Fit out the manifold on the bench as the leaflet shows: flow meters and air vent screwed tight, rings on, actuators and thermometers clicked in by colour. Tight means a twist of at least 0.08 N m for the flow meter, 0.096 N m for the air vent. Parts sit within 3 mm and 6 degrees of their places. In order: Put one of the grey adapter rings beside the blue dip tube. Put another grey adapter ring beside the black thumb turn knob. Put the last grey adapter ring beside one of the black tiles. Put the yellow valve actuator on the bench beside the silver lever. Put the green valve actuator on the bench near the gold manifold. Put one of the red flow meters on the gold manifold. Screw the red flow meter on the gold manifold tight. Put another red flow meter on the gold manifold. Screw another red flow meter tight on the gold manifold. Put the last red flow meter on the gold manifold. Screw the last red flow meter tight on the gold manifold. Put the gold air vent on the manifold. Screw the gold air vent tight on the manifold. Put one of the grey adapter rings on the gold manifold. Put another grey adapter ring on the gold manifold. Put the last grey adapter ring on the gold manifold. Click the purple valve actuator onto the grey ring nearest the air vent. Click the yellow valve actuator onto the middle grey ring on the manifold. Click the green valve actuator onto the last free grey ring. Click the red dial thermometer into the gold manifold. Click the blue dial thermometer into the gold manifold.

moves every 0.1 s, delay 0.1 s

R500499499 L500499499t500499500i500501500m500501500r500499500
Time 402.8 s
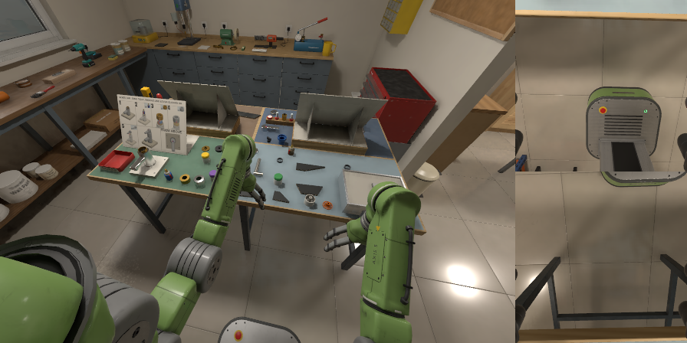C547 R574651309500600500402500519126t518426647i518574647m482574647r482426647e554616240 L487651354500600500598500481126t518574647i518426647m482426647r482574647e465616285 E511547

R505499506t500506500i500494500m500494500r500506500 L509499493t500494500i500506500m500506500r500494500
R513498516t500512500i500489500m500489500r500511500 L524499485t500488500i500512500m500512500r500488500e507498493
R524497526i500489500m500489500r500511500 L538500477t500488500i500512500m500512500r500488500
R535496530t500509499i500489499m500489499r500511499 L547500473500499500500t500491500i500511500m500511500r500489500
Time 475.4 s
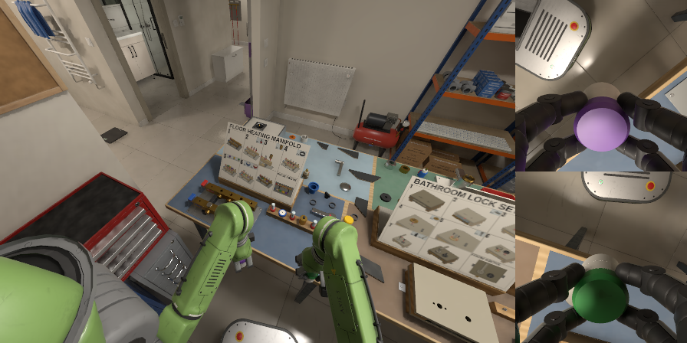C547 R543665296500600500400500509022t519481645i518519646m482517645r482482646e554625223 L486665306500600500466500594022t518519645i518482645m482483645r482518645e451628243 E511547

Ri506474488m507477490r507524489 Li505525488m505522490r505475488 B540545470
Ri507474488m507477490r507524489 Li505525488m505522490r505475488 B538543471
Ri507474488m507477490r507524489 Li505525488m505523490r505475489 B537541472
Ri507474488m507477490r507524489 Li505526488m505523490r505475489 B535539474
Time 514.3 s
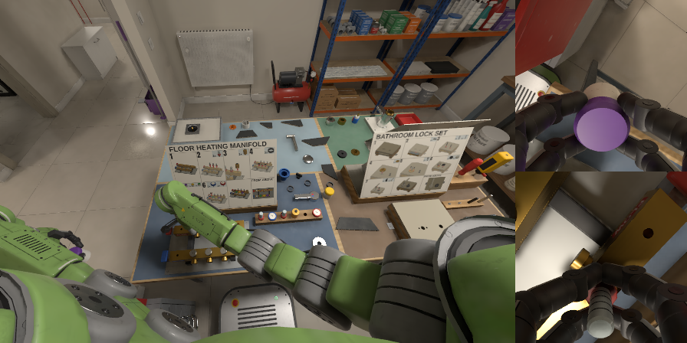C554 R438689316500600500438500578000t519496644i518505645m482505645r482496645e505627276 L356661283500600500440500580022t518519646i518482645m482483645r482518645e425613251 E494554

Li507524489m507522490r507475488
Li507524489m507522490r507475488
Rt499527481i500460468m500461468r500539469 Li507524489m507522490r507475488
Rt499515490i500474483m500475483r500525484 Li507524489m507522490r507475488
Rt499497499i500498497m500498497r500501497 Li507524489m507522490r507475488
Rt499488502i500511501m500511501r500488502 Lt499484493i507524489m507522490r507475488
Rm500511502 Li507524489m507522490r507475488
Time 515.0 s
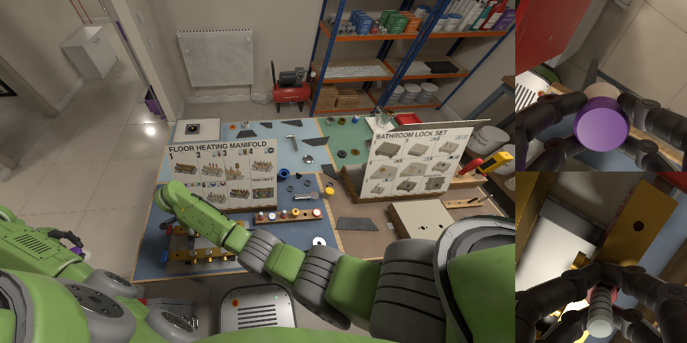C554 R438689316500600500440500580000t519494644i518506645m482506645r482494644e505627276 L356661283500600500440500580022t518519646i518482645m482483645r482518645e425613251 E494554

Rt500491502i500512502m500510502 Li507524489m507522490r507475488
Rt500496501r500494501 Lt498483493i507525488m507523489r507475488
Ri500503501r500498500 Li507525488m507523489r507475488
R501499499500491500500i500500501 Li507525488m507523489r507475488
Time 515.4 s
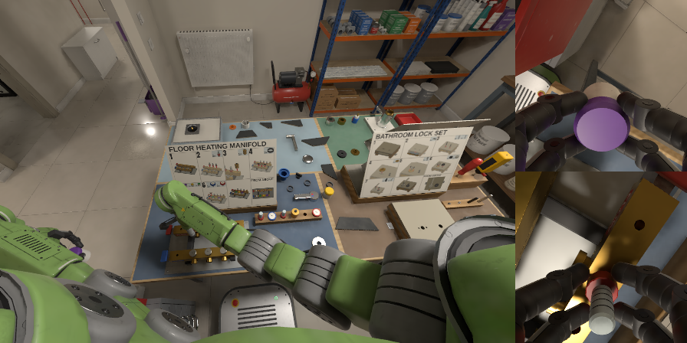C554 R438689316500600500440500580018t518483646i518517646m482516647r482484647e504627277 L356661283500600500440500580022t519519645i518482645m482483645r482518645e425613251 E494554

R501499499500471501500i500499500 Li507525488m507523489r507475488
R502499498500453501500 Li507525488m507523489r507474488
R502500498501445500500 Li507525488m507523489r507474488
R501499499501444500500 Li507525488m507523489r507474488
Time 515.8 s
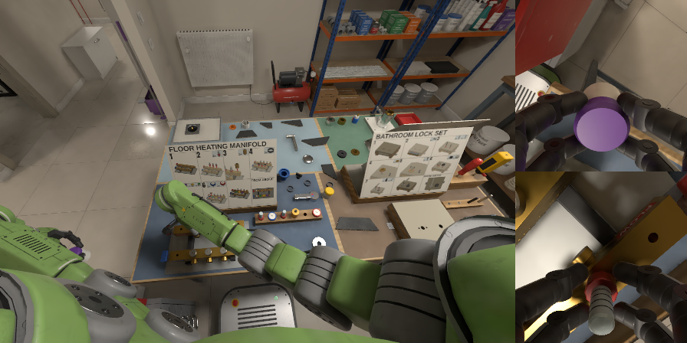C554 R439689316500600499411500545018t518483647i518517647m482517647r482483646e505627276 L356661283500600500440500580022t518519645i518482645m482483645r482518645e425613251 E494554

R501499499500444500500 Li507525488m507523489r507475488
R501499500500444500500 Li507525488m507523489r507475488
R501500500500444500500 Li507525488m507523489r507475488
R501499499500444500500 Li507525488m507523489r507474488
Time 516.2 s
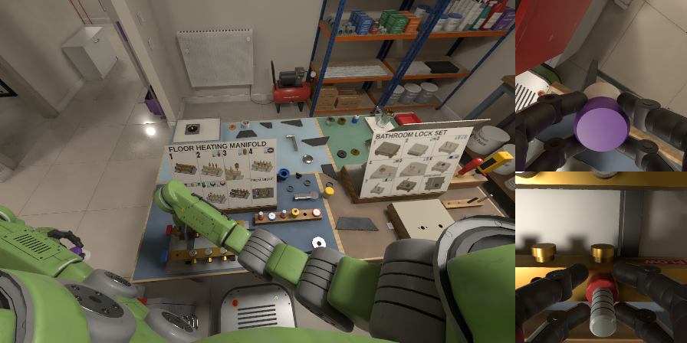C554 R438689316500600500405500467018t518483647i518517646m482517647r482483646e505625276 L356661283500600500440500580022t518519645i518482645m482483645r482518645e425613251 E494554

R501499499500444500500 Li507525488m507523489r507474488
R501499499500444500500 Li507525488m507523489r507474488
R502499499500444500500e499493500 Li507525488m507523489r507475488
R502499498501444500500 Li507525488m507523489r507475488
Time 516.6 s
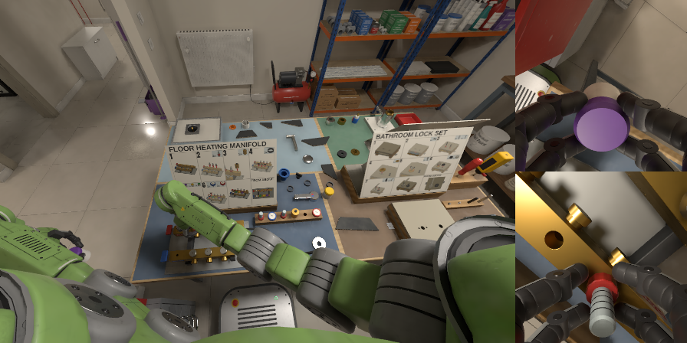C554 R438689316500600499458499409018t518483647i518517646m482517647r482483646e504624277 L356661283500600500440500580022t518519645i518482645m482483645r482518645e425613251 E494554

R501499499501444500500 Li507525488m507523489r507475488
R501499499500444500500 Li507525488m507523489r507474488
R501499499500444500500 Li507525488m507523489r507474488
R501499499500444500500 Li507525488m507523489r507474488
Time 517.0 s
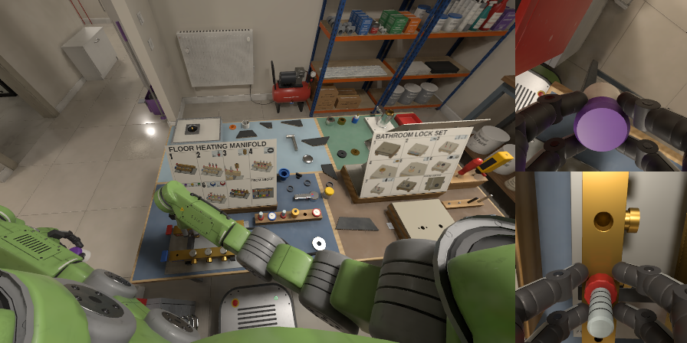C554 R438689316501600500535500406018t518483647i518517646m482517647r482483646e504622276 L356661283500600500440500580022t518519645i518482645m482483645r482518645e425613251 E494554

R501499499500444500500 Li507525488m507523489r507475488
R502499499500452500500 Li507525488m507523489r507475488
R501499499500473501500 Li507525488m507523489r507475488
Li507525488m507523489r507474488
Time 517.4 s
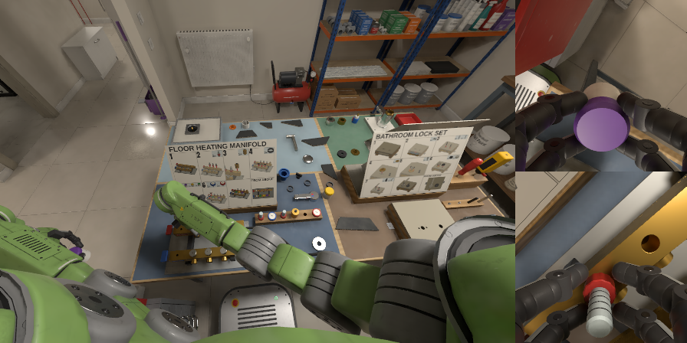C554 R438688316501600500588499452018t518483647i518517646m482517647r482483646e504621276 L356661283500600500440500580022t518519645i518482645m482483645r482518645e425613251 E494554

R501499499500499500500 Li507525488m507523489r507474488
Li507525488m507523489r507474488
Li507525488m507523489r507475488
Li507525488m507523489r507475488
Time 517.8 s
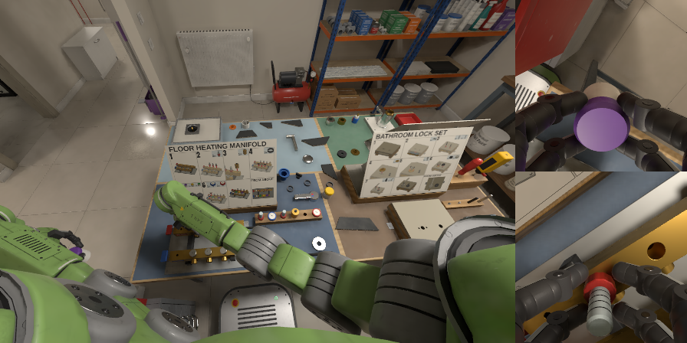C554 R438689316501600500589499455018t518483647i518517646m482517647r482483646e504621276 L356661283500600500440500580022t518519645i518482645m482483645r482518645e425613251 E494554

Li507525488m507523489r507475488
R502500499 Li507525488m507523489r507474488
Li507525488m507523489r507474488
Li507525488m507523489r507474488
R501500499 Li507525488m507523489r507475488
Li507525488m507523489r507475488
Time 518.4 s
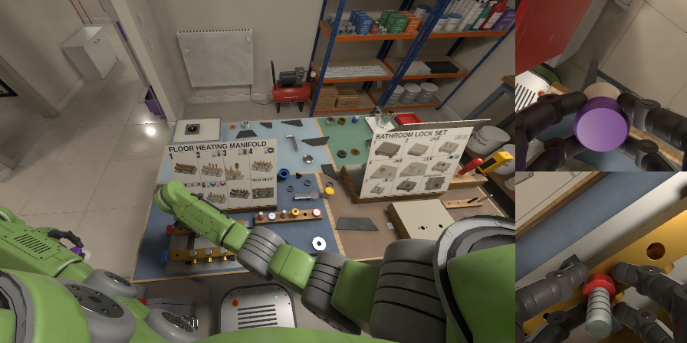C554 R438689316501600500589499455018t518483647i518517646m482517647r482483646e504621276 L356661283500600500440500580022t518519645i518482645m482483645r482518645e425613251 E494554

Rt500502500i500499500m500498500r500501500 Li507525488m507523489r507475488
Rt500505500i500495500m500495500r500504500 Li507525488m507523489r507474488
Rt500505500 Li507525488m507523489r507474488
Rt500505500i500495500m500495500r500504500 Li507525488m507523489r507474488
Rt500505500i500495500m500495500r500505500 Li507525488m507523489r507475488
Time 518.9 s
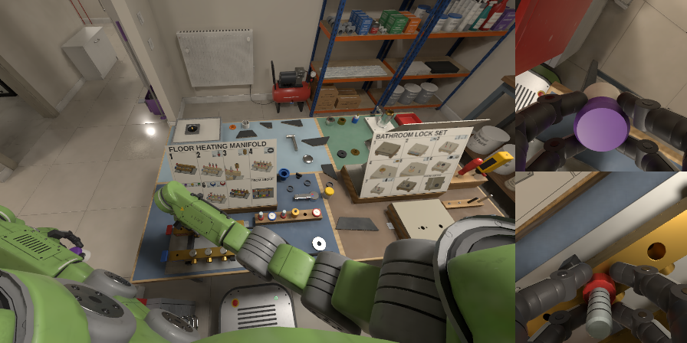C554 R438689316501600500589499455010t518488647i518513647m482513647r482486646e504621276 L356661283500600500440500580022t518519645i518482645m482483645r482518645e425613251 E494554

Rt500505500i500495500m500495500 Li507525488m507523489r507475488
Rt500505500i500495500m500495500r500505500 Li507525488m507523489r507475488
Rt500506500i500495500m500494500r500505500 Li507525488m507523489r507474488
R502499499500501500500i500496500r500505500 Li507525488m507523489r507474488
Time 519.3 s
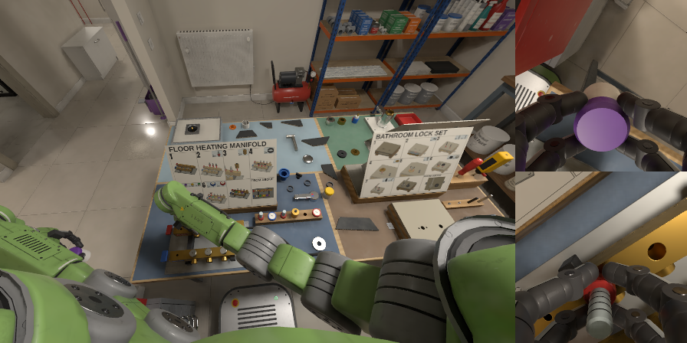C554 R438689316501600500589499455000t518492647i518508647m482508647r482490647e504621276 L356661283500600500440500580022t518519645i518482645m482483645r482518645e425613251 E494554

R502499499500517500500t500505498i500495498m500494498r500506498 Li507525488m507523489r507474488
R502500499500537500500t500519489i500475486m500475485r500525486 Li507525488m507523489r507475488
R501500499500549500500t500525485i500467479m500467478r500533479 Li507525488m507523489r507475488
R501499500501552500500t500535475i500455462m500455461r500545462 Li507525488m507523489r507475488
